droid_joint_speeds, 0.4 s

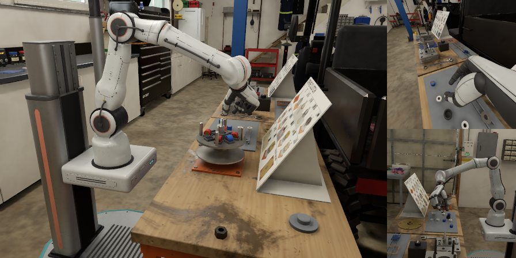R joints -2 9 105 29 82 -79, 512 223 89, -42 37 -83, 67 74 0, 13, tips 21 42 177, 22 90 178, 9 62 105, -14 57 94, -30 55 84. Torso joints 317. Base. Camera 647 -954 419, -23 91 -33, 97 25 1

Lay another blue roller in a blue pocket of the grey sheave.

[-0.05, 0.09, 0.12, 0.15, -0.18, -0.09, 0.90, 0.000, 0.000, 0.000, 0.000, 0.000, 0.000, 0.000, 0.000, 0.000, 0.000, 0.000, 0.000, 0.000, 0.000, 0.000, 0.000, 0.000, 0.000, 0.000]
